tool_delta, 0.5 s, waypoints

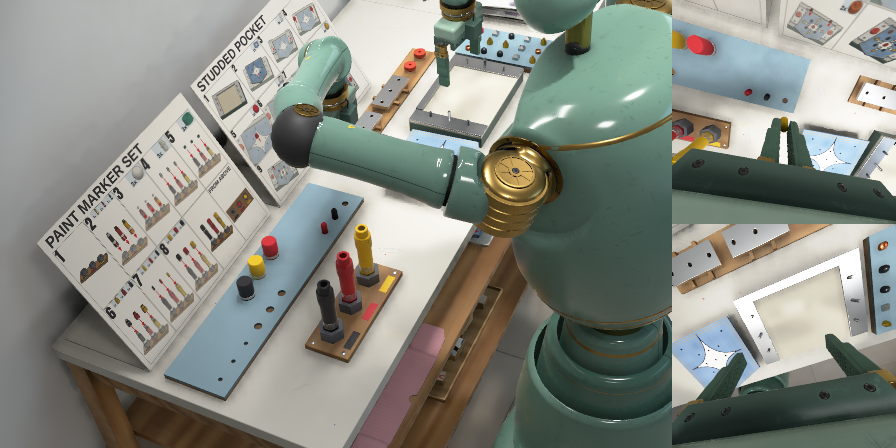R 112 1236 1710, 0 100 0, 58 0 81, 110. L -137 1234 1465, -1 100 0, 44 0 90, 11. Base. Camera 1379, -8 69 72, 99 11 0

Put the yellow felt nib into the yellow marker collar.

R500500500 L461449441500500500489 B500500500
